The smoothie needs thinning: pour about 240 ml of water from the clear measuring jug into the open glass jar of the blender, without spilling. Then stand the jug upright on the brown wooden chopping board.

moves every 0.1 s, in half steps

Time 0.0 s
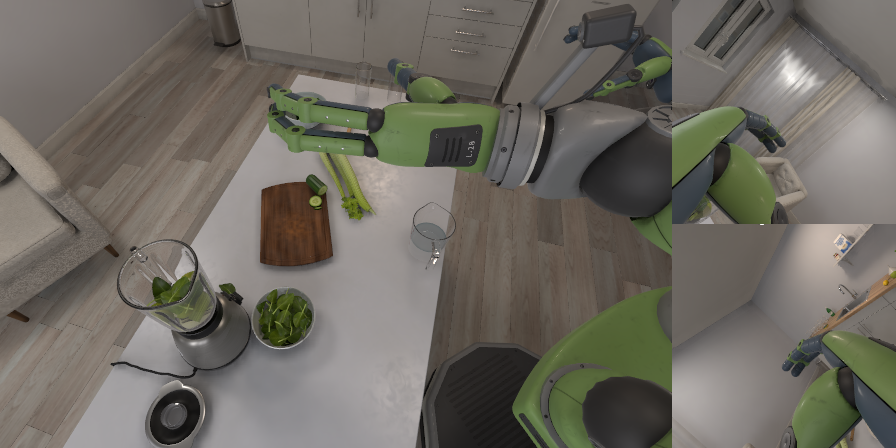C556 R602579386401511512509482598118t515472641i523610644m506610644e736539330 L501547324444519581583509555118t515527641i523390644m506390644e601545211

hold
L502498500t500501499i500498499
Lt500507496i500491495m500495497
R502500500 Lt500514492i500483489m500488493
R502498500 Lt500519486i500482487m500486490
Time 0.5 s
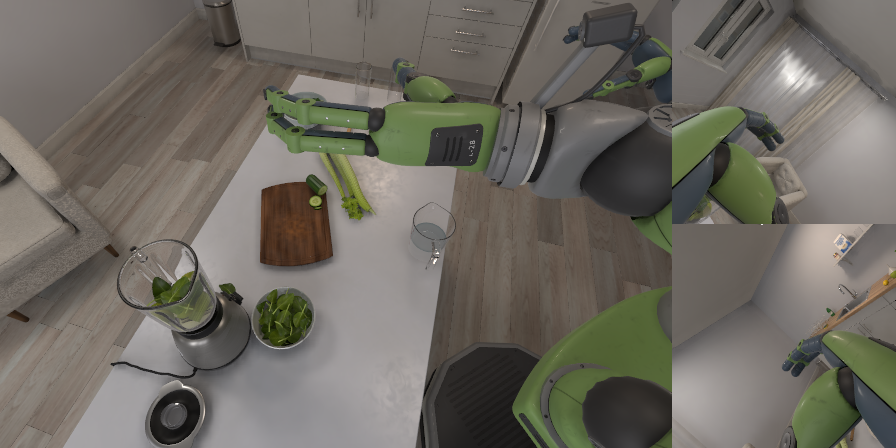C556 R602580386401511511509482598118t515472641i523610644m506610644e736539330 L502547324445519581583509555118t515534637i523381639m506385641e601545211

Lt500516488m500485489
Li500491493m500490492
L500500500t500504496i500495496m500490493
hold
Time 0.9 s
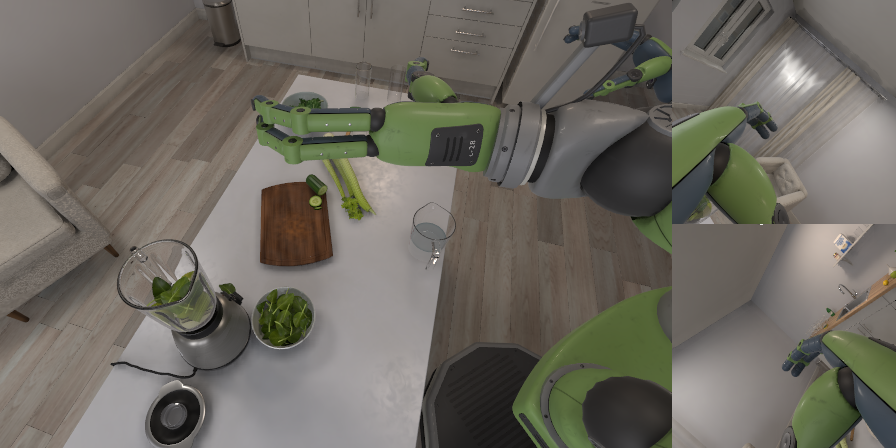C556 R602579386401511511509482598118t515472641i523610644m506610644e736539330 L502547324444519581583509555118t515549626i523367628m506369629e601545211

hold
L501506508498502500500
L499516524494508499500
L496528547490514499500
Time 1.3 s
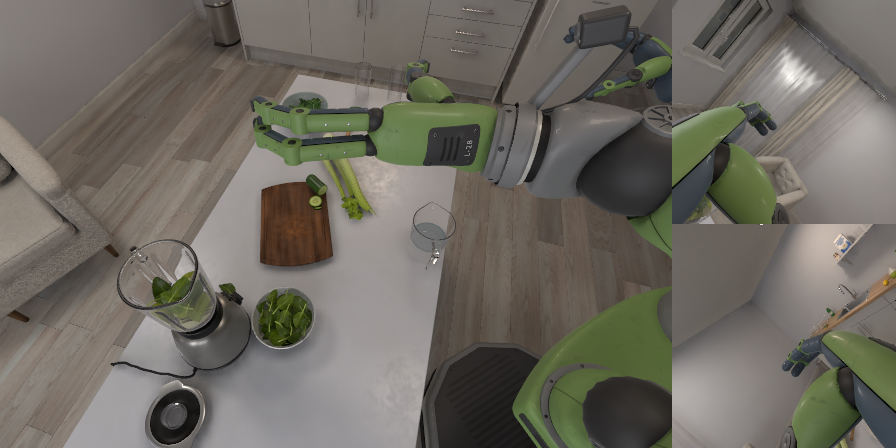C556 R602579386401511511509482598118t515472641i523610644m506610644e736539330 L502549325446520581584509554118t515550624i523366627m506365627e600545211

L495540569484520498500
L495552587481526496500
L496560597479530497500
L497566601477532497500
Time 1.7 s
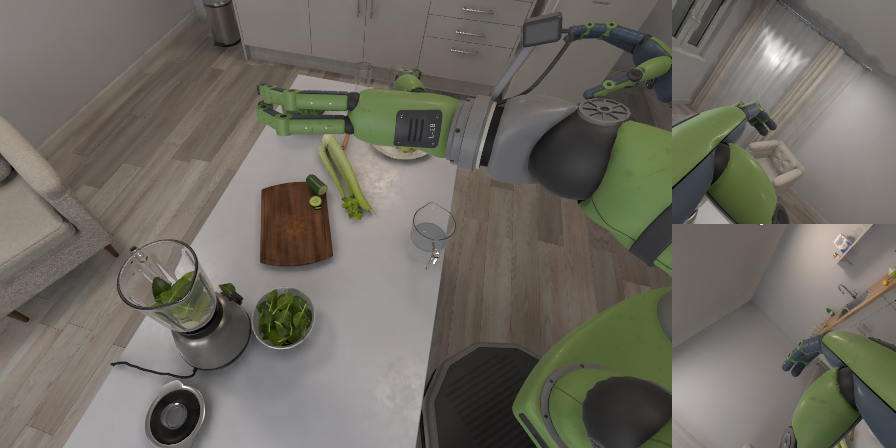C556 R602579386401511512509482598118t515472641i523610644m506610644e736539330 L501558340459530586591513539118t515550624i523366627m506365627e592542218

L498570599477532497500
L502574596477534497500
L506576594479534497500
L509578592481536496500
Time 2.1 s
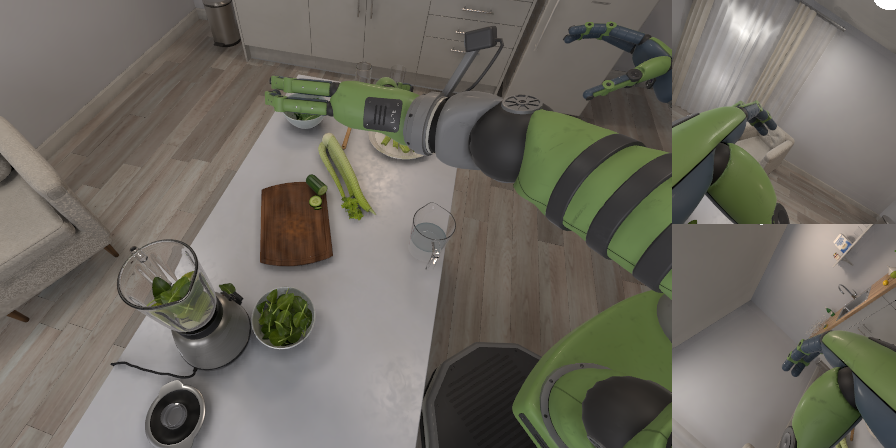C556 R602579386401511512509482598118t515472641i523610644m506610644e736539330 L502572358477543587597515518118t515550624i523366627m506365627e582539229

L513582591481536496500
L517584589481536494500
L521588584481536494500
L520588582483538494500
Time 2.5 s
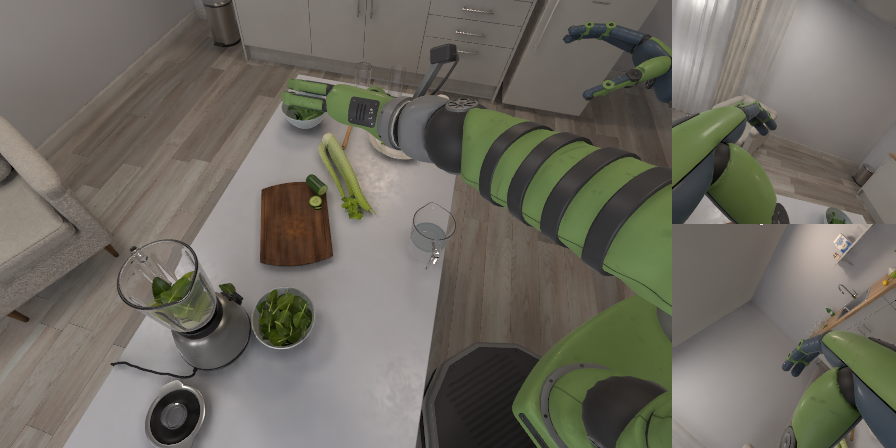C556 R602579386401511512509482598118t515472641i523610644m506610644e736539330 L506588374498554584599513494118t515550624i523366627m506365627e572539242

L520590580483540496500
L520594578483540496500
L522596576485540494500
L525598571487540494500
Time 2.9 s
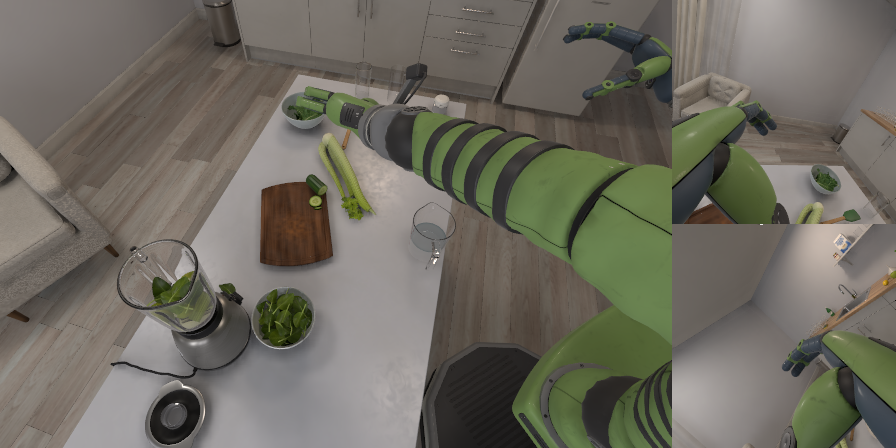C556 R602580386401511512510482598118t515472641i523610644m506610644e736539330 L510606388520562576595508469118t515550624i523366627m506365627e562541256

L529598567487542494500
L532598563489542493500e418550567
L534596560491544493500
L537598554491542493500
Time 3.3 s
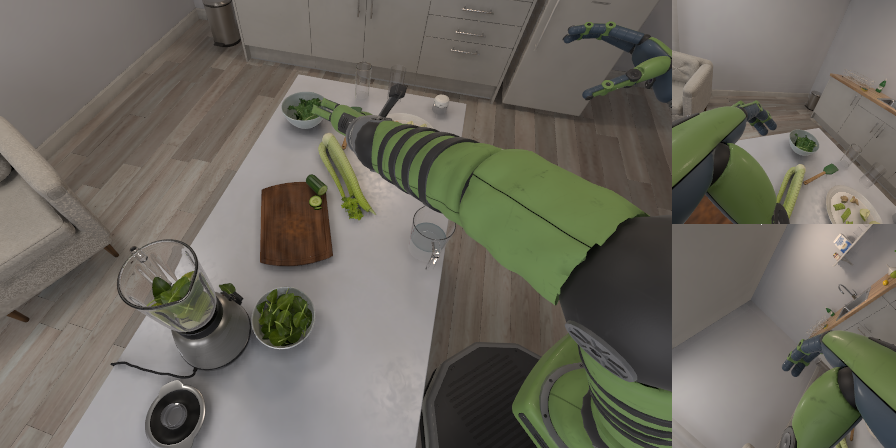C556 R602580386401511512509482598118t515472641i523610644m506610644e736539330 L517624399541567562583500445118t515550624i523366627m506365627e548549269

L538598550493544493500
L542600543493544493500
L539604539495544493500
L536604534497542490500
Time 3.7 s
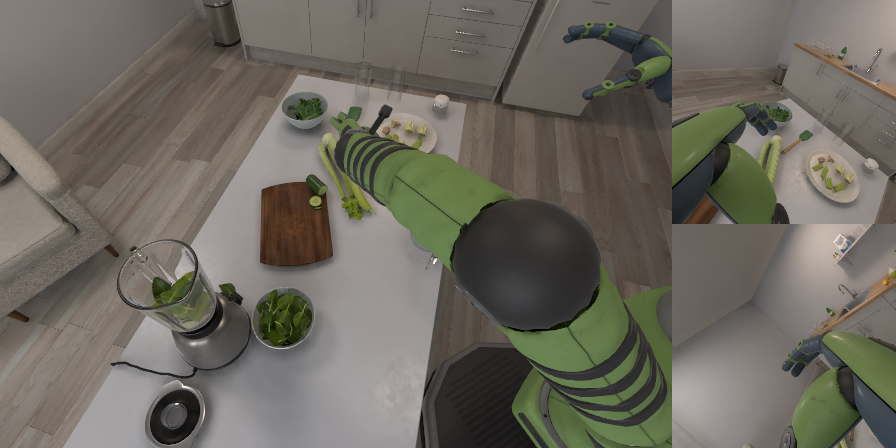C556 R602580386401511512509482598118t515472641i523610644m506610644e736540330 L525642407559567545565494424118t515550624i523366627m506365627e536561282

L534606528497542490500
L533606520499544490500
L532608516501544492500
L529608508501544492500
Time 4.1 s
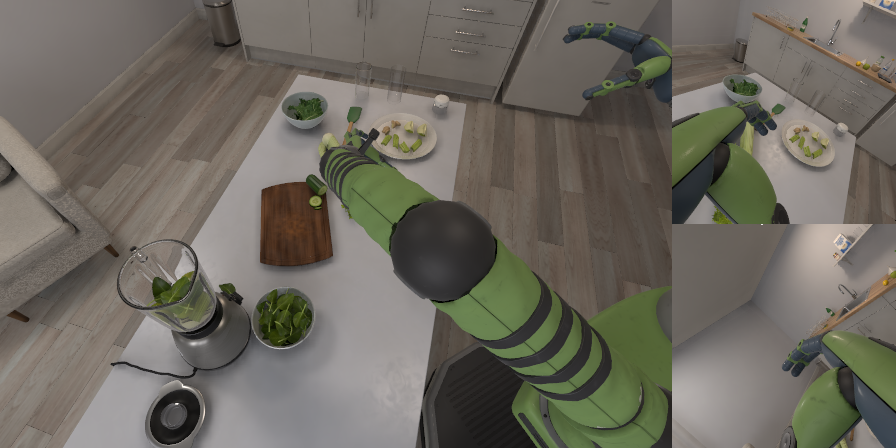C556 R602580386401511512509482598118t515472641i523610644m506610644e736540330 L531662410573564526542490410118t515550624i523366627m506365627e526578294

L527608505503542492500
L524608497503542490500
L525608493505544489500
L527606487505544489500
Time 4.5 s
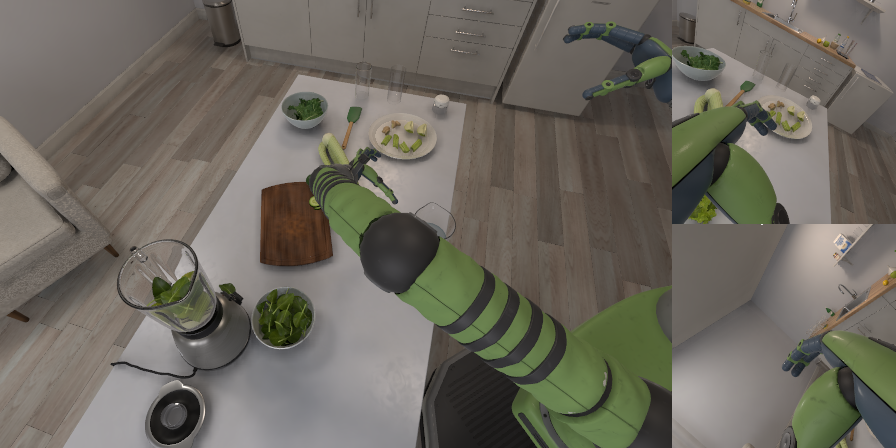C556 R602580386401511512509482598118t515472641i523610644m506610644e736540330 L536681409581559506515490402118t515550624i523366627m506365627e520598305

L530606480507544491500
L527606474507542491500
L524606469507542491500
L522602465507540489500
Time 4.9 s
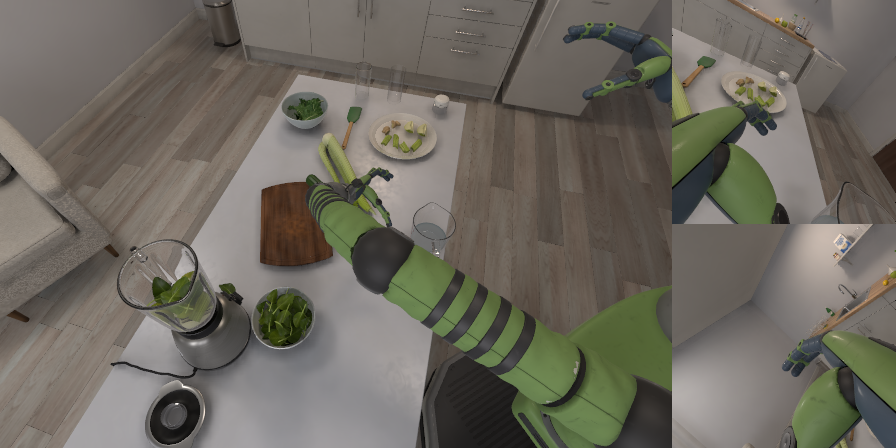C556 R602579386401511512509482598118t515472641i523610644m506610644e736540330 L540700404583554486488494401118t515550624i523366627m506365627e519620313

L519594461507538491500
L518578464507532491500
L514558470505524493500
L510536481503516496500
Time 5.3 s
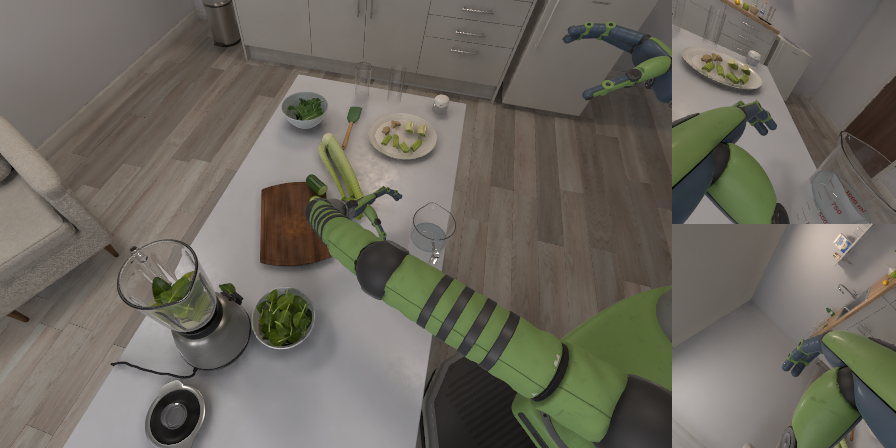C556 R602580386401511512509482598118t515472641i523610644m506610644e736540330 L543715397582550472468499405118t515550624i523366627m506365627e522638319

L505516489
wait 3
L502498500
hold
hold
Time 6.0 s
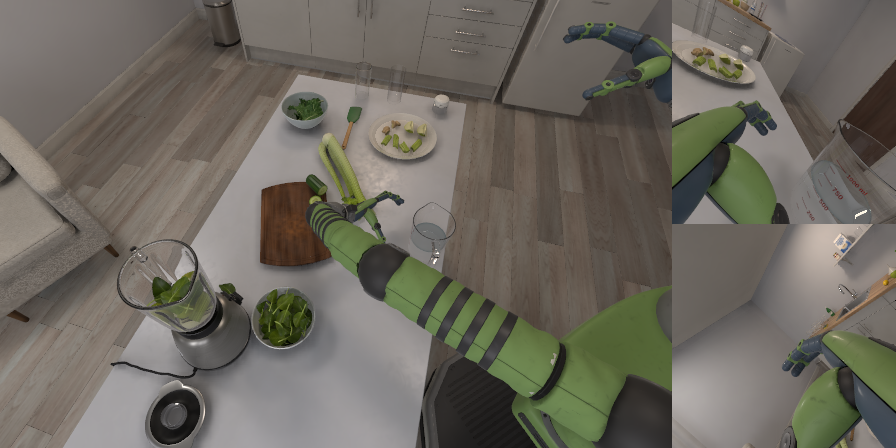C556 R602580386401511511509482598118t515472641i523610644m506610644e736540330 L544718396581550469464500407118t515550624i523366627m506365627e523641320

L504496500
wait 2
L502498498
hold
Lm500501500
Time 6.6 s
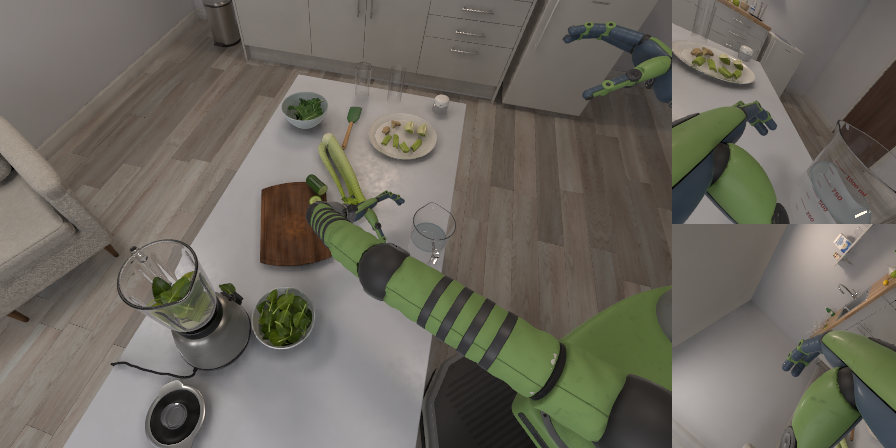C556 R602580386401511511509482598118t515472641i523610644m506610644e736540330 L544717396581550469464500407118t515550624i523366627m506365627e522641319

L508500497t500495506i500506506m500507506
L517502494t500489511i500512510m500512510
L535506488t500488510i500513510m500512510
L548510482500502500500t500496503i500504502m500503501
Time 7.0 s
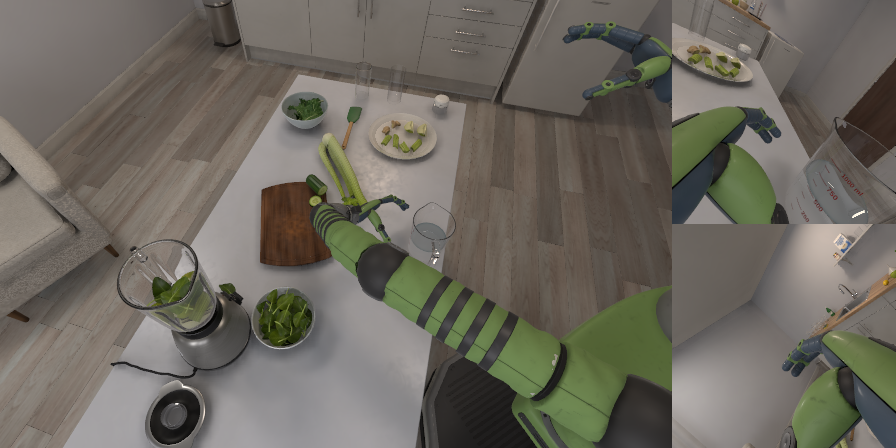C556 R602580386401511511509482598118t515472641i523610644m506610644e736540330 L548718395581550469464500407118t515538636i523378637m506377637e522639319

L562516476t500492504i500512505m500509503
L571518473t500500499i500502502m500503502e495470495
L573518473t500501500i500502502e493476493
L567514473e493480493
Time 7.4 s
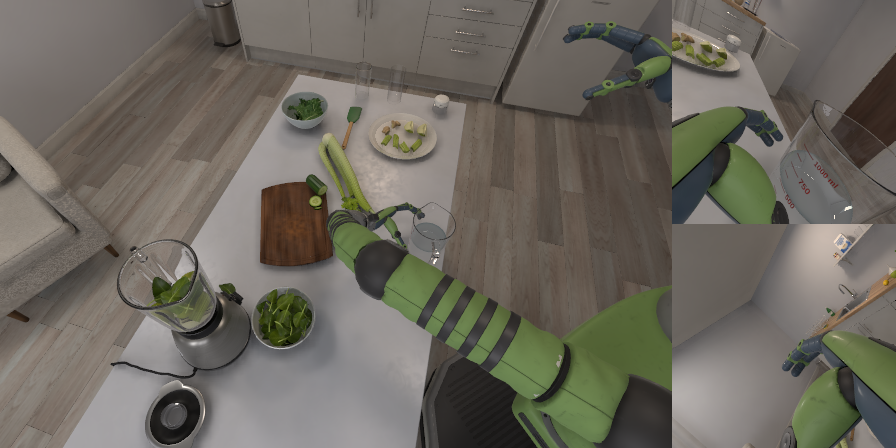C556 R602580386401511511509482598118t515472641i523610644m506610644e736539330 L560722390581550468463500407118t515537636i523381639m506380638e520634317

L554512477
L540508483
L525506491t500504497
hold
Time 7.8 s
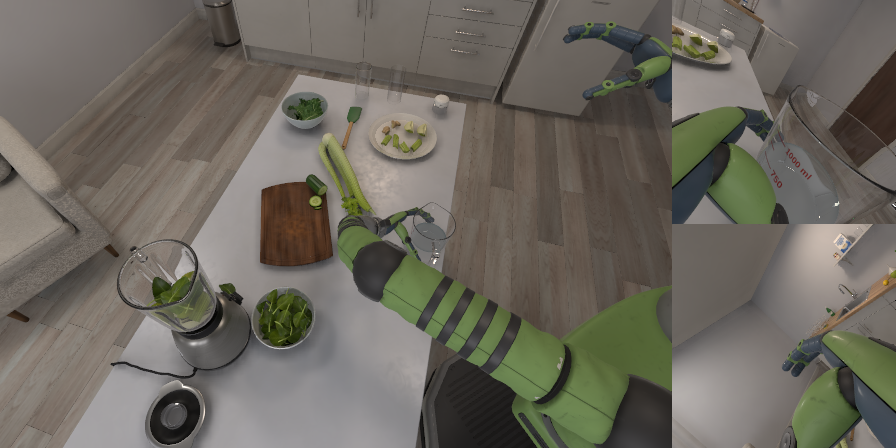C556 R602579386401511511509482598118t515472641i523610644m506610644e736539330 L566724388581550468464500407118t515537636i523380638m506380638e519633316

hold
Lt500502499m500501500
Lt500499500i500505503m500505503
Lt500499501
